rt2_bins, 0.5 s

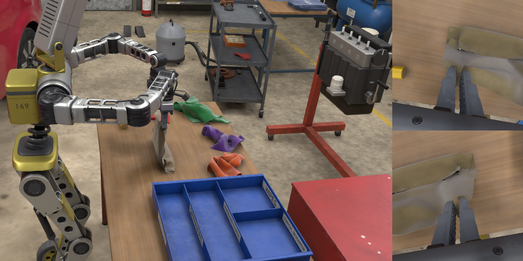R 474 -69 215, 0 0 -100, 0 -100 0, 7. L 476 135 213, 0 0 -100, 0 -100 0, 7. Base. Camera 149 -1706 1130, 24 84 -49, 97 -23 7

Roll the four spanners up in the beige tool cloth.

0 160 128 129 129 126 128 238 159 129 127 128 127 128 239 128 128 128
